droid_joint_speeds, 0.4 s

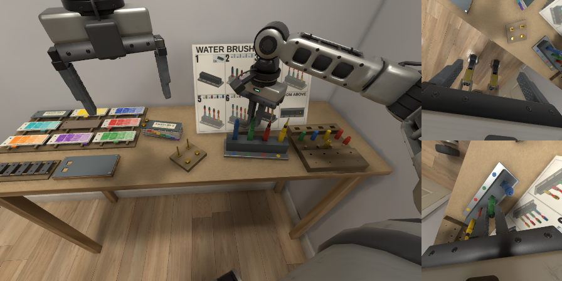R joints 73 63 -66 104 85 -101 -74, 429 -314 130, 0 0 -100, 91 40 0, 13. L joints 109 10 -80 84 108 -105 79, 403 -15 292, 0 0 -100, 0 -100 0, 110. Torso joints 371. Camera 114 -33 447, 65 -29 -71, -41 -91 0

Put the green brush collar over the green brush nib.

[-0.03, 0.00, -0.01, 0.00, -0.02, 0.03, -0.01, 1.00, 0.00, 0.00, 0.00, 0.00, 0.00, 0.00, 0.00, 0.00, 0.000]
